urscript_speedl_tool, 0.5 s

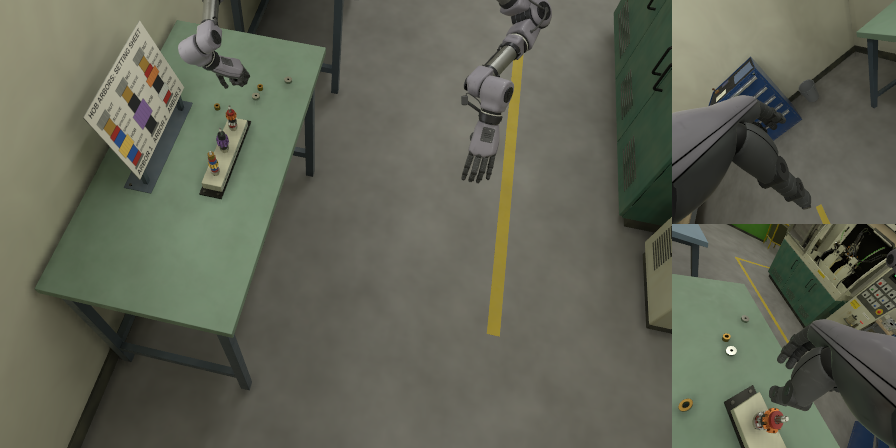R -303 1470 1386, 0 100 0, 94 0 35, 35, tips 14 22 124, 23 72 126, 5 72 125, -11 40 66, -27 38 59. L 442 1372 1004, 0 100 0, 25 0 97, 96, tips 15 12 123, 26 -105 124, 5 -106 125, -16 -106 122, -40 -102 103. Base. Camera 1677, 3 87 50, 100 -3 0

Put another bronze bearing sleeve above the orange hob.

speedl(in_tool([0.000, 0.000, 0.000, 0.00, 0.00, 0.00]), a=5) # right
rq_move(161) # right
set_thumb([0.000, 0.000, 0.000]) # right
set_index([0.000, 0.000, 0.000]) # right
set_middle([0.000, 0.000, 0.000]) # right
set_ring([0.000, 0.000, 0.000]) # right
set_little([0.000, 0.000, 0.000]) # right
speedl(in_tool([0.000, 0.000, 0.000, 0.00, 0.00, 0.00]), a=5) # left
rq_move(0) # left
set_thumb([0.000, 0.000, 0.000]) # left
set_index([0.000, 0.000, 0.000]) # left
set_middle([0.000, 0.000, 0.000]) # left
set_ring([0.000, 0.000, 0.000]) # left
set_little([0.000, 0.000, 0.000]) # left
set_base([-0.140, 0.109, -0.443])
